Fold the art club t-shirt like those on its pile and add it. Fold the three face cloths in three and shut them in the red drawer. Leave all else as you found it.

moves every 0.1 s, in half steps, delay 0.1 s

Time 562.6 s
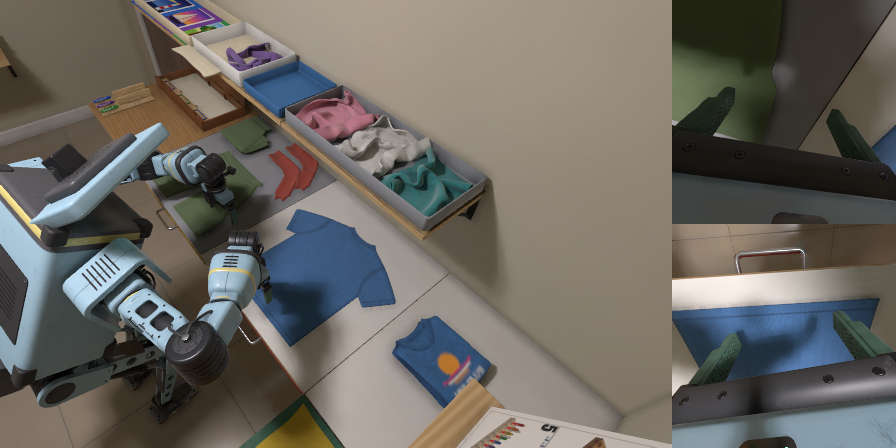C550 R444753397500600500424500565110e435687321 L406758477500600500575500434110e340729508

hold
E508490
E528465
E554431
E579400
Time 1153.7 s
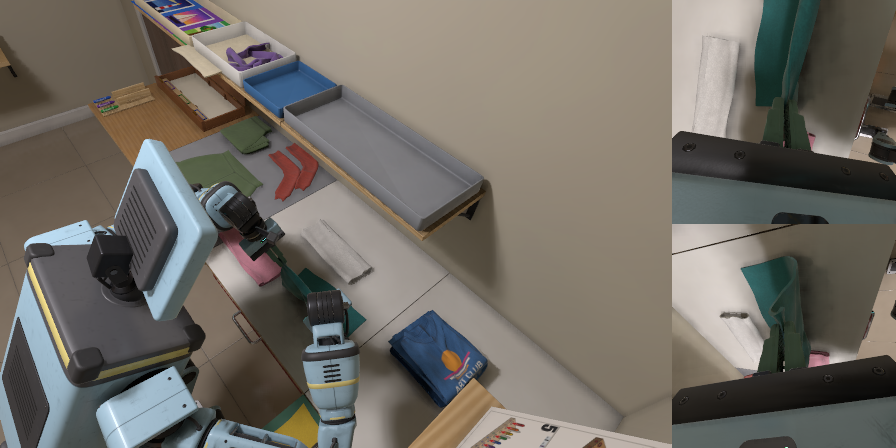C550 R499729362505592540426530440004e499718275 L466729404545589490426530440004e393719454

R474534478493500507500 L473534480494500508500
R473534480493500507500 L473534480493500507500
R473532480493500507500 L474532481494502506500
R474532478494500508500 L473532480494502506500
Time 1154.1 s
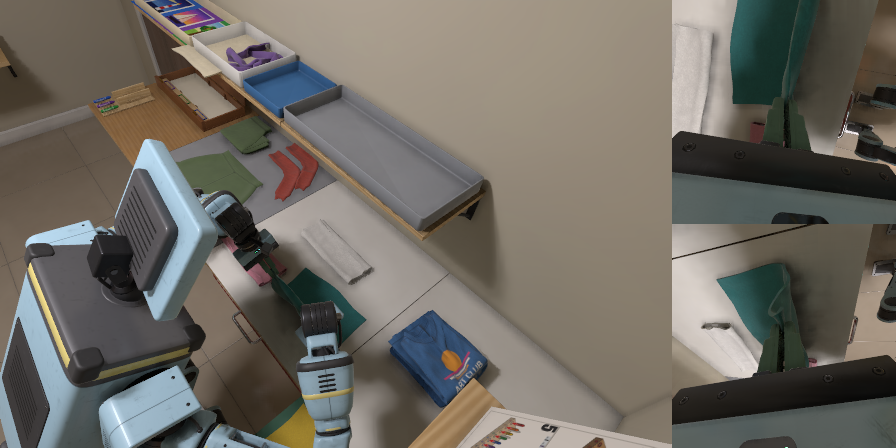C550 R493737357501593536425524439004e498721270 L460737399540590486425524439004e392725455

R474534478494500508500 L474532478493500507500
R474534478494500506500 L472534477494500508500
R476532479494500506500 L472532477496500507500
R477530480496500507500 L474530481494500506500
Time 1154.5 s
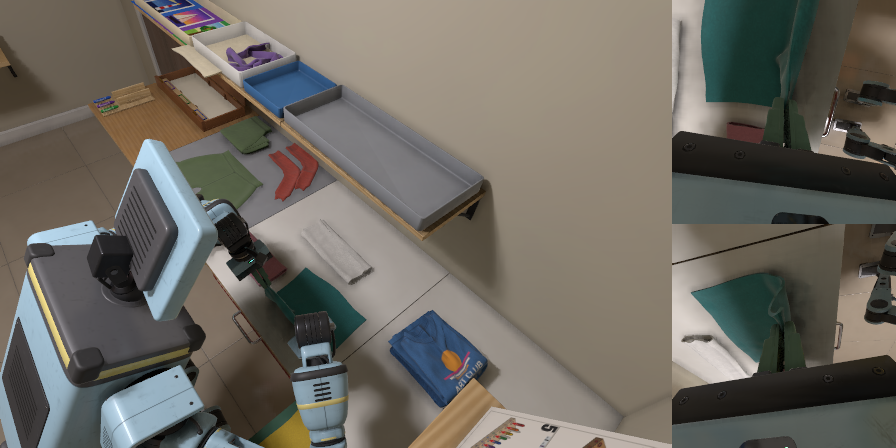C550 R488744352496595532424518438004e496723265 L454744394536591482423518438004e390730455

R479528481496500507500 L478528483494500506500
R479524484494500506500 L481526485496500507500
R481518485495500504500 L483522486497500505500
R484516487497500505500 L485518490497500505500
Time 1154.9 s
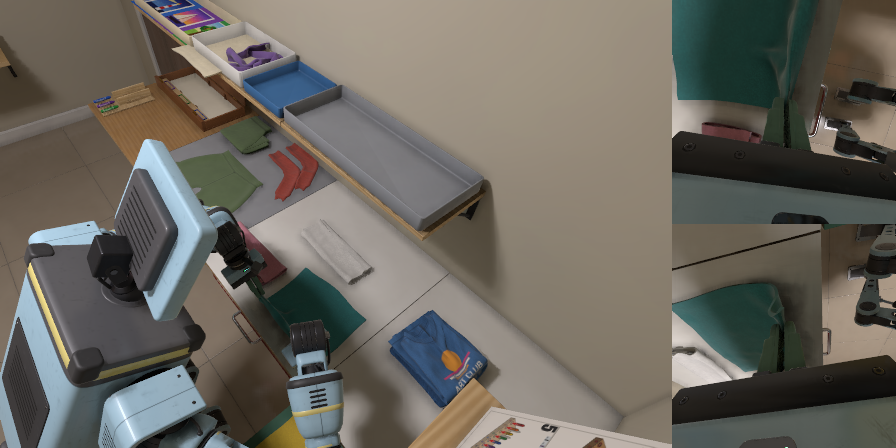C550 R483749349492595529423513437004e494724261 L449750390533592479423513438004e388735454

R489512491 L488514492
R494508494
L498502499499500502500
R500500500
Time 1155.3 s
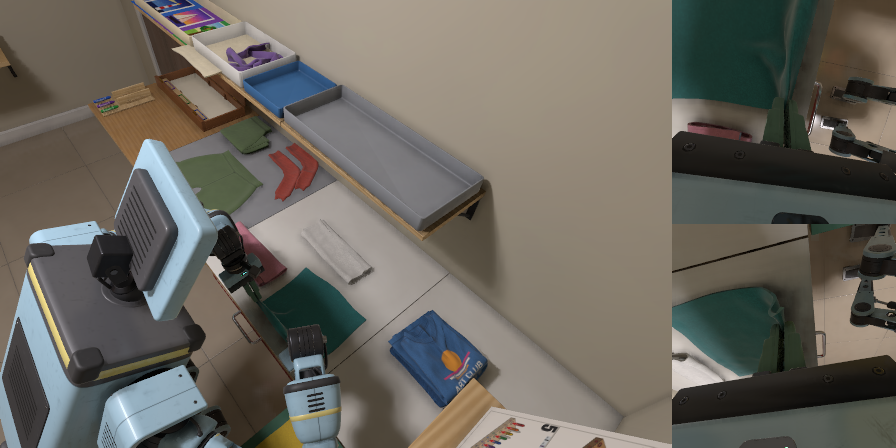C550 R481752347491595528423511437004e493724259 L447752389531592478423511437004e387737454

hold
hold
hold
R505500503498500503500 L502502501498500503500
R510500507496498507500 L505502503494500506500
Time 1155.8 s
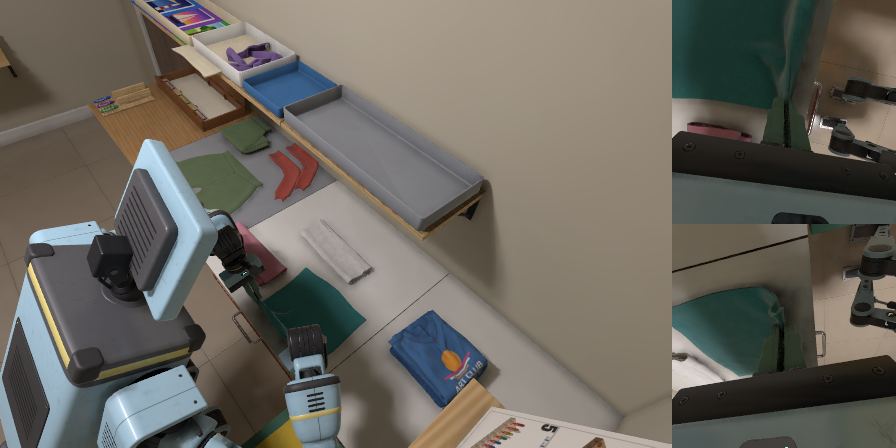C550 R481752347491596528423511437004e493724259 L447752389531592477423511437004e387737454

R514500512493498510500 L508502506492498509500
R516502515491498513500 L510504507491496511500
R518504517490496515500 L512504508489496512500
R518504517491496513500e513504535 L512504511488496514500
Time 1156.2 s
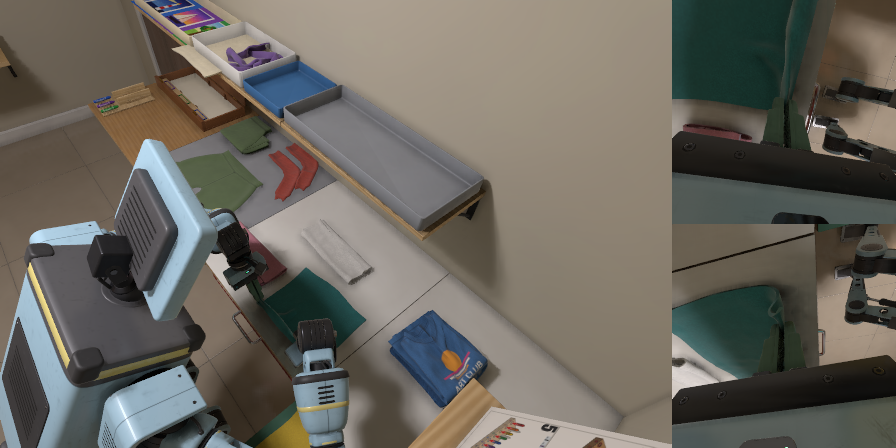C550 R484752349483596524423502436004e495726264 L449753390526593473423503436004e388738453

R518504517491496513500e511502534 L512506511487498513500
R519504518490498515500 L514508512487498513500
R519506518488498514500 L515508510488496511500
R519510518488498514500 L515510510488498511500
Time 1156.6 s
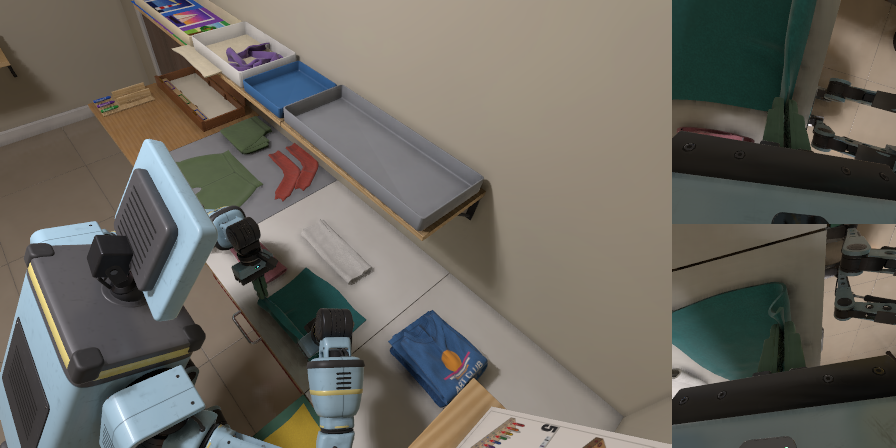C550 R488753353472595516426490434004e497727272 L452754392518592465425489435004e388739453

R518510517488498514500 L517512511487498513500
R518512517488500514500e508496534 L517514514487498513500
R521514516490500515500e509488530 L516514515487498513500
R521518516490500515500e507494533 L516514515487498513500
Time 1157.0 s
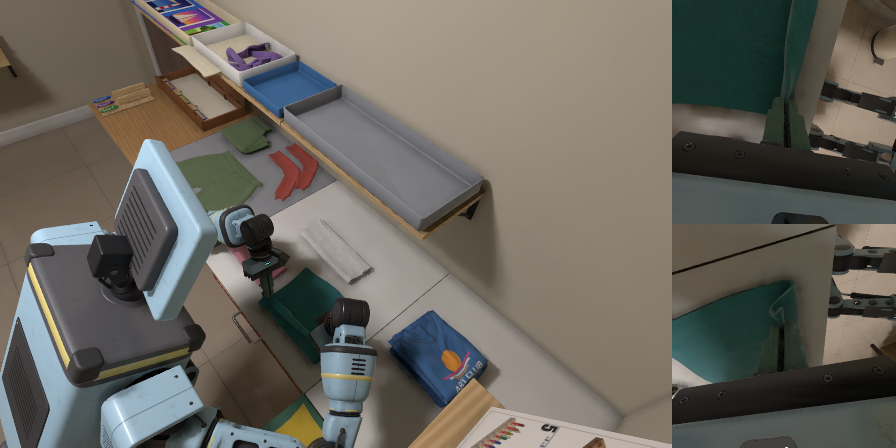C550 R492755357462592508428476435004e499728280 L455757395510589456428476435004e389741451

R519520518489498512500e506494535 L516514515488498511500
R518522517489498512500e506490538 L516516515488496511500
R516522515489500512500e506488535 L516518515488496511500
R514522514489500512500e504490534 L514518514488498511500
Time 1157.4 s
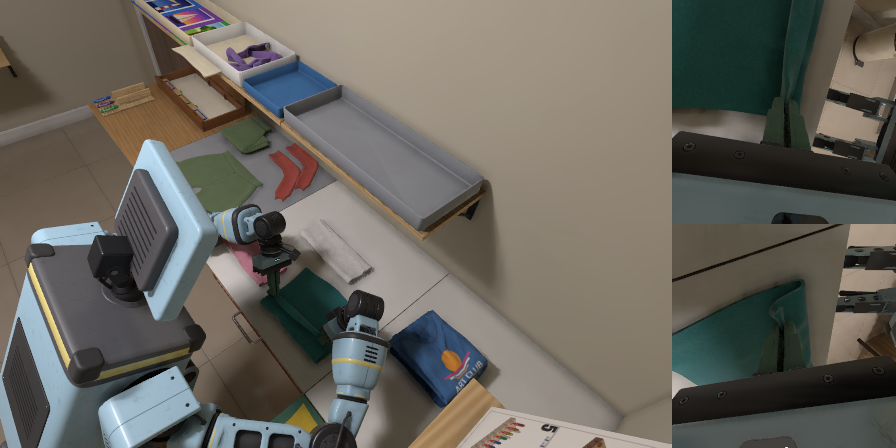C550 R496759360453588501432464436004e500726288 L459760398503585448431464437004e390742450

R514518512493500510500e503492531 L511516512492498509500
R511512509496500507500e500500522 L509512508494500506500
R505506503498500503500 L505506503496500502500
hold
